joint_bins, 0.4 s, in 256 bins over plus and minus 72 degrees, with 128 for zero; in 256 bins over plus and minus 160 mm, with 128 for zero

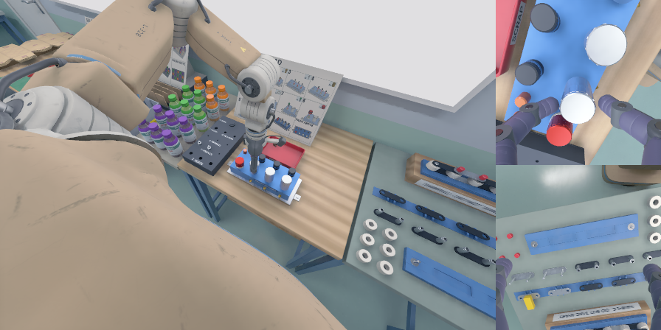R joints 132 3 137 76 52 52 102, 452 -432 275, 0 0 -100, 0 100 0, 126, tips 0 -74 146, 0 74 147. L joints 106 37 -128 115 -59 -1 -158, 342 282 71, 0 0 -100, -79 -62 0, 39, tips 0 28 145, 0 -27 146. Torso joints 607. Base. Head 44 55. Camera 69 50 576, 41 40 -82, 70 -72 0

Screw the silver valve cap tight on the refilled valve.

128 128 128 128 128 128 128 255 128 128 128 128 128 128 125 130 133 127 124 127 171 78 128 128 128 128 128 128 128 128 128 128 128 128
